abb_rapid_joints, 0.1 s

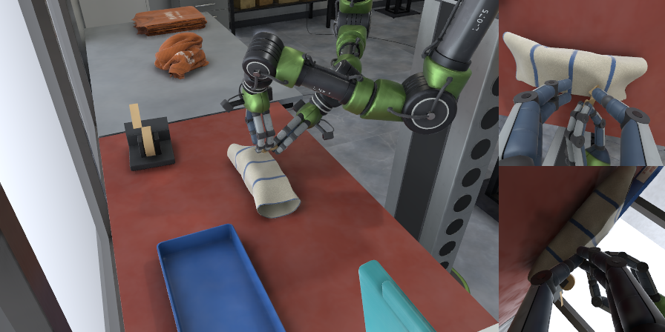R joints -55 -27 116 -40 -83 16, 387 -47 73, 87 25 -42, 13 71 69, 0, tips 0 -6 146, 12 1 147, -12 2 147. L joints -31 8 104 28 -93 128, 441 -38 104, -2 12 -99, 1 -99 -12, 30, tips 0 24 145, 12 -23 146, -12 -23 146. Torso joints 649. Base. Camera 752 764 635, -27 -77 -57, -93 36 -4
T_ROB_R: MoveAbsJ [-54.5,-26.5,115.8,-39.6,-82.6,15.6], vmax, fine, tool0;
T_ROB_R: g_MoveTo 0.0;
T_ROB_R: Set_thumb [0.0,-6.2,146.0];
T_ROB_R: Set_index [11.5,0.8,147.0];
T_ROB_R: Set_middle [-11.5,2.1,147.4];
T_ROB_L: MoveAbsJ [-30.6,7.7,103.6,28.3,-92.6,127.8], vmax, fine, tool0;
T_ROB_L: g_MoveTo 29.6;
T_ROB_L: Set_thumb [0.0,23.9,145.4];
T_ROB_L: Set_index [11.5,-22.8,146.2];
T_ROB_L: Set_middle [-11.5,-22.9,146.3];
Set_torso [649.2];
Set_base [0.0,0.0,0.0];

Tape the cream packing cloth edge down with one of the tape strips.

T_ROB_R: MoveAbsJ [-54.4,-26.5,115.8,-39.6,-82.5,15.5], vmax, fine, tool0;
T_ROB_R: g_MoveTo 0.2;
T_ROB_R: Set_thumb [0.0,1.2,142.7];
T_ROB_R: Set_index [11.5,-4.8,144.0];
T_ROB_R: Set_middle [-11.5,-3.4,144.2];
T_ROB_L: MoveAbsJ [-33.3,11.1,99.6,28.5,-100.9,120.7], vmax, fine, tool0;
T_ROB_L: g_MoveTo 29.7;
T_ROB_L: Set_thumb [0.0,23.9,145.3];
T_ROB_L: Set_index [11.5,-22.9,146.1];
T_ROB_L: Set_middle [-11.5,-23.0,146.2];
Set_base [-0.1,0.0,0.0];
